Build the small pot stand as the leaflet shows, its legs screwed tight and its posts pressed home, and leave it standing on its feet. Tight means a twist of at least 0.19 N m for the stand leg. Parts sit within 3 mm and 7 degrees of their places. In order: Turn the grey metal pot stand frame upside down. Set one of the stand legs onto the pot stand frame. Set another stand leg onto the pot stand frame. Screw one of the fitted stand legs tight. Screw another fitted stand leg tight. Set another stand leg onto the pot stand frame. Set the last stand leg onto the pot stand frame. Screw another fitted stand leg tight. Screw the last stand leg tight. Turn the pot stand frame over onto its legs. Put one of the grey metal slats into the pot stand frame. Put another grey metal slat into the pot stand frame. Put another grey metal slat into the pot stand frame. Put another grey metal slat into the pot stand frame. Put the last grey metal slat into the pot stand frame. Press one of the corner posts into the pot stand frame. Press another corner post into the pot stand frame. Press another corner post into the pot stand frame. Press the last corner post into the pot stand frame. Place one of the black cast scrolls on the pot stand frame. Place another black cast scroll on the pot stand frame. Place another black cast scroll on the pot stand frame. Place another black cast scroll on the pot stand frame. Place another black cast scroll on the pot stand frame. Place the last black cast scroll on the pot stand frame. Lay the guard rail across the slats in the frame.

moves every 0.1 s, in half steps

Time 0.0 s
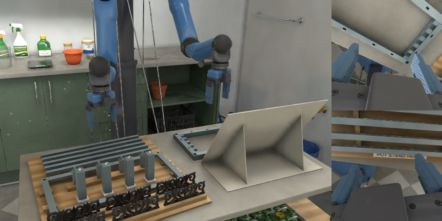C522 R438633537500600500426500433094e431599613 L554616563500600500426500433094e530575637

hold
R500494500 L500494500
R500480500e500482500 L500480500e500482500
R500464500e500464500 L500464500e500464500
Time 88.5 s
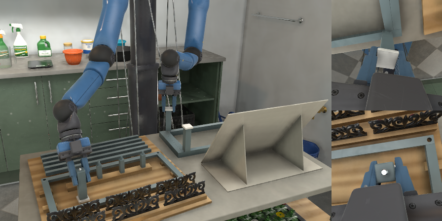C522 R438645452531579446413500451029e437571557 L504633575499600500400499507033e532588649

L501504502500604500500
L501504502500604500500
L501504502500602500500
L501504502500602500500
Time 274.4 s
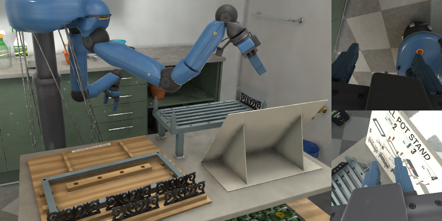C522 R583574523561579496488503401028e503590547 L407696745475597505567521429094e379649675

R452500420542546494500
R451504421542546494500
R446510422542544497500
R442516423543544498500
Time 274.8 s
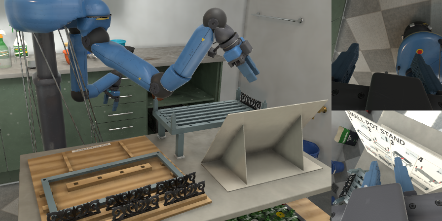C522 R574575507563578498459531414028e495592534 L407696745475597505567521429094e379649675

R441518425541546500500
R440524427541546500500
R440532430543544501500
R438540431541544503500
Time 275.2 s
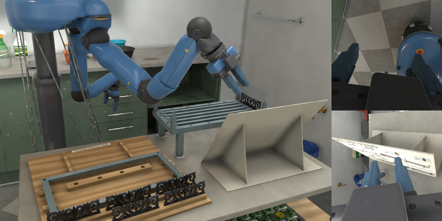C522 R561580490563577502435555447028e485595524 L407696745475597505567521429094e379649675

R436544431541546503500
R435554437542546504500
R436560444542544507500
R438564450540544508500
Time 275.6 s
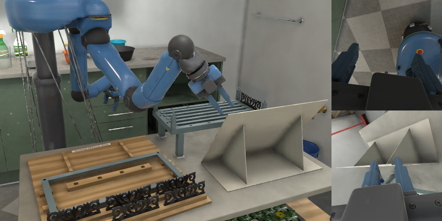C522 R546591476562578505422562493028e474601518 L407696745475597505567521429094e379649675

R439568451540544508500
R435582455542544510500
R432592458541544513500
R433598469538542515500
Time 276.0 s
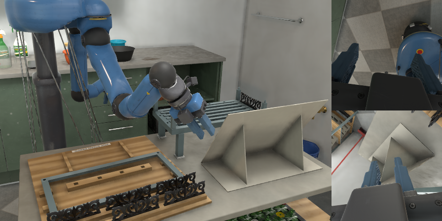C522 R530611464558580511424549544028e463607516 L407696745475597505567521429094e379649675

R435602481537540516500
R439606488534538516500
R442608493531536519500
R447610502529532520500
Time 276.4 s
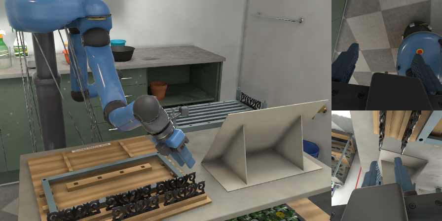C522 R516634461552584517438523575028e455615518 L407696745475597505567521429094e379649675

R451608509527528520500
R456594510521524516500
R462598511518518516500
R504510492501500502500 B500500500
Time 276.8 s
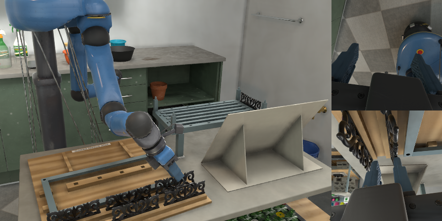C522 R510644464549585521450508586025e453618520 L406697747476597504567520429094e379649675

R509512482500496500500
hold
R496514498497500503497
hold
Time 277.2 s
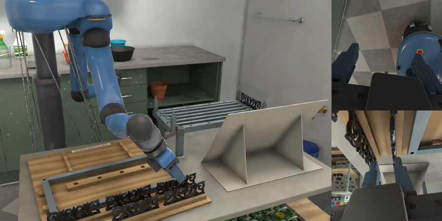C522 R511644462550583523450506586028e453618519 L407696745475597505567521429094e379649675

R496512498
R499510493
R501508494
hold
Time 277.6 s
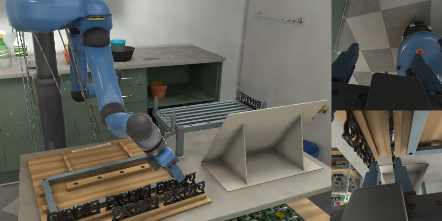C522 R511644462550584523450506586026e453618519 L407696746475597505567521429094e379649675

R500506500
R502504499
R502502499
R502500499
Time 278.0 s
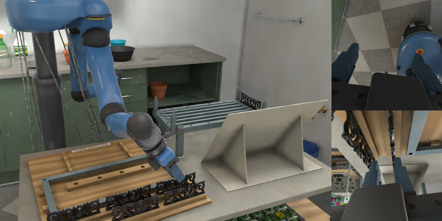C522 R511644462549584522450506586026e453618520 L407696745475597505567521429094e379649675

R502500499
R502496499e501494502 L500494500e500492500
R502484499e501482502 L500482500e500480500
R502466499e501468502 L500468500e500466500
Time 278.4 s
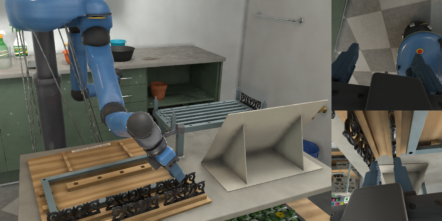C522 R511643462549584522450506586026e453616520 L407695745475597505567521429094e379647675

R500456500e500460500 L500458500e500460500
R500456500e500458500 L500458500e500458500
R500464500e501462502 L500468500e500460500
R500480500e500478503 L500482500e500476500
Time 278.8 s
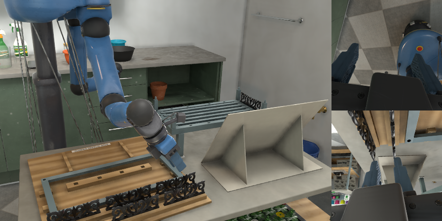C522 R511633462549584522449507586026e453607520 L407685745475597505567521429094e379638675

hold
hold
hold
hold
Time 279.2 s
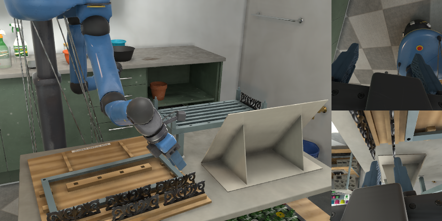C522 R511633462549584522449507586026e453607520 L407685745475597505567521429094e379637675

R494508502501502502505
R488516505502504506500
R484522506504504507500
R482526507504504507500
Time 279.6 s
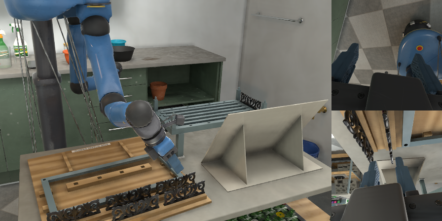C522 R509637463546586523451503587031e452608521 L407685745475597505567521429094e379637675

R482526507504504507497
R487520506504504505500
R493510504
R497502503501500502507
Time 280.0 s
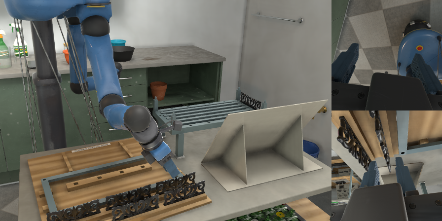C522 R506640464544587523453500588028e451610522 L407685745475597505567521429094e379637675

hold
hold
hold
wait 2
R504508499
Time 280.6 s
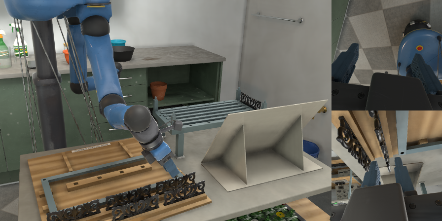C522 R506641464544587524453500588028e451609522 L407685745475597505567521429094e379637675

R511518501499500498500
R515526506
R516532507500500500472
R515528506
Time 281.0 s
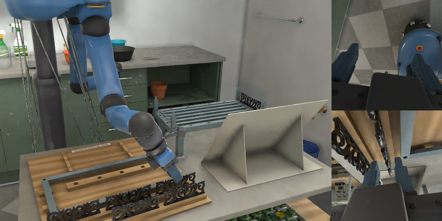C522 R510647465544587524453500588028e452610523 L407685745475597505567521429094e379637675

R509518505
R504508502
R500502500
hold
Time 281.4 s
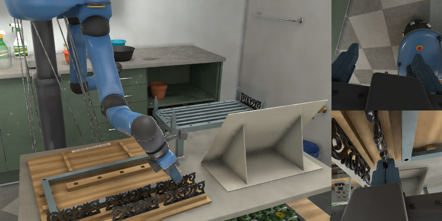C522 R511648466544587523453500588006e453611524 L407685745475597505567521429094e379637675

hold
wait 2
R500496500 L500496500
R500486500e498488501 L500486500e500486500
R499472498e498472501 L500472500e500470500
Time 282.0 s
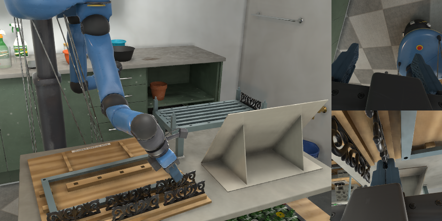C522 R511646466544587523453500588006e453610524 L407682745475597505567521429094e379636675

R499458498e498462501 L498462501e500460500
R500448500e500460500 L498452501e500460500
R500450500e500460500 L500450500e500460500
R500458500e498462501 L500458500e500460500
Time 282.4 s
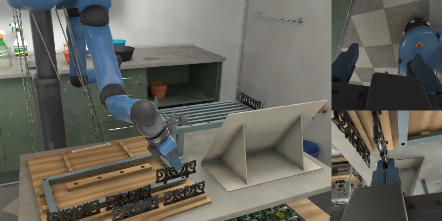C522 R511636465544587523453500588006e453601524 L407672745475597505567521429094e379628675

R498462501e498462501 L500462500e500460500
R500458500e498462501 L500460500e500460500
R500458500e498462501 L500460500e500460500
R500462500e498462501 L500464500e500460500
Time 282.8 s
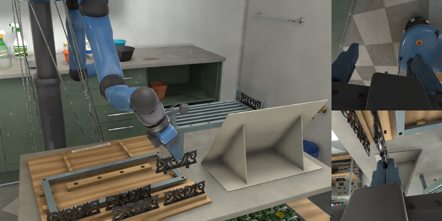C522 R511627465544587523453500588006e453592524 L407663745475597505567521429094e379619675

R500462500e498462501 L500462500e500460500
R500462500e498462501 L500462500e500460500
R500462500e498462501 L498464501e500460500
R498470501e498464504 L498472501e499460498
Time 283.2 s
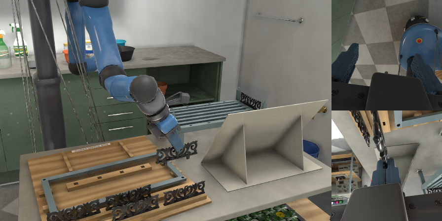C522 R511619465544587523453500588006e453583524 L407655746475597505567521429094e379610675

R498484501e498478504 L500484500e499472498
hold
hold
L500498500
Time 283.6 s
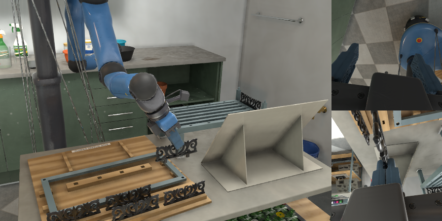C522 R510618466544587523453500588006e453580524 L407654745475597505567521429094e379607675

hold
hold
R503496510499502498500
R510494528499502496500
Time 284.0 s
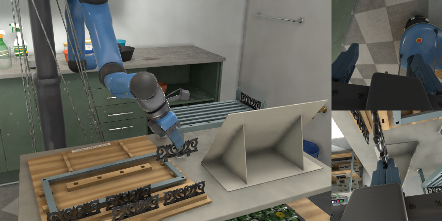C522 R511617467545587522454501589006e452581525 L407654745475597505567521429094e379607675

R521492558498500494500
R531486585499500493500
R538480606499500493500
R541476616499498493500
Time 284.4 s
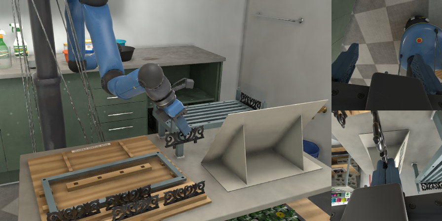C522 R518614487549585521454505589006e452591538 L407654745475597505567521429094e379607675

R539474620499496493500
R534474620501496494500
R529478621499496496500
R529484624
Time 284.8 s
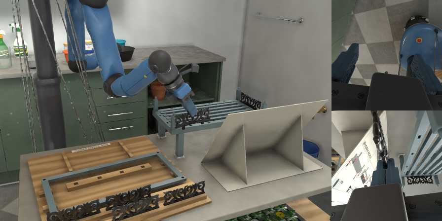C522 R526609514552583521452508588006e450599553 L407654745475597505567521429094e379607675

R528488625
R524490623500498500500
R517494621501498502500
R509498622503500503500
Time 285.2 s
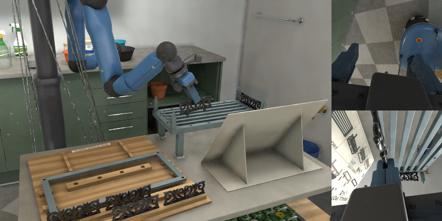C522 R530607541551584521452508587006e447603567 L407654745475597505567521429094e379607675

R498504621503502503500
R484510619502504506500
R467512615504508507500
R455514612505510506500
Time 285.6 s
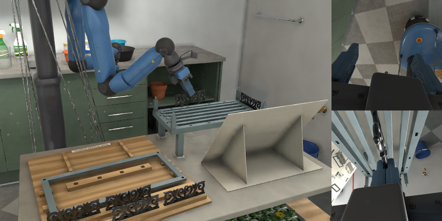C522 R525610568548586520456504590006e438606578 L407654745475597505567521429094e379607675

R450518593505510506500
R454524567504510505500
R468526539503506503500
R484522518
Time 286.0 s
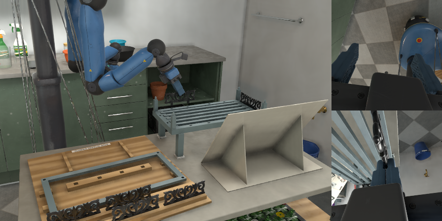C522 R516615581547587518461501592006e424607584 L406654746475597505567521429094e379607675

R494514505501500502500
hold
hold
R500500500
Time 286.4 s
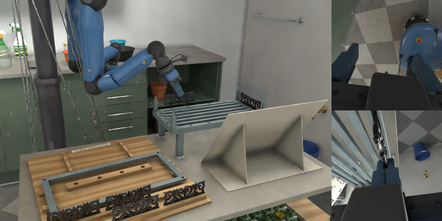C522 R516616581546587519461500592006e422607584 L407654745475597505567521429094e379607675

hold
R500500497
R502504493
R502506493
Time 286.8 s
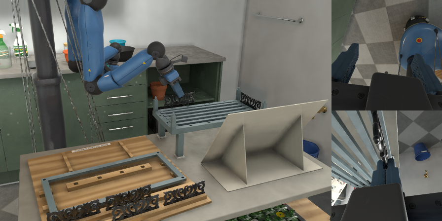C522 R516617580546587519461500592006e422607584 L407654745475597505567521429094e379607675

R502504496
R502502499
R500502500
R498504501
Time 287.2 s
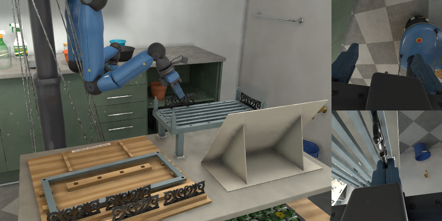C522 R517618580546587519461501592006e422607584 L407654745475597505567521429094e379607675

R498508501
R500510500
R500512497
R499510498
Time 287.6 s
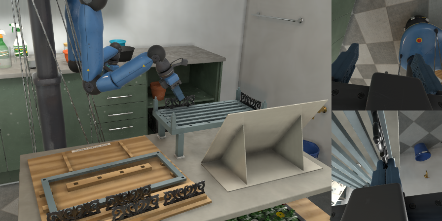C522 R517621580546587519461500592006e421607584 L407654745475597505567521429094e379607675

R500506500
R500504500
hold
hold
